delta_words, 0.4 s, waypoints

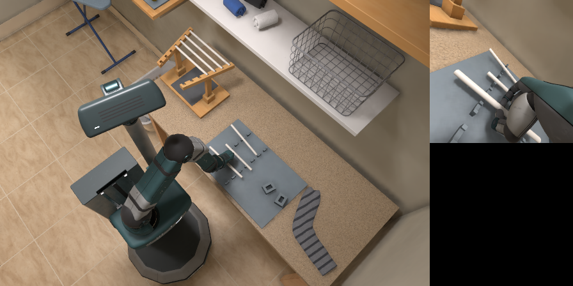R 19 1501 567, 0 100 0, 76 0 65, 1, tips 18 34 106, 18 57 108, 6 44 64. Base. Camera 1531, -2 91 41, 100 3 0

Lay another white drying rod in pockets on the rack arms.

R up 4 tipaway 0 close 1t500501499i500496498m500500500
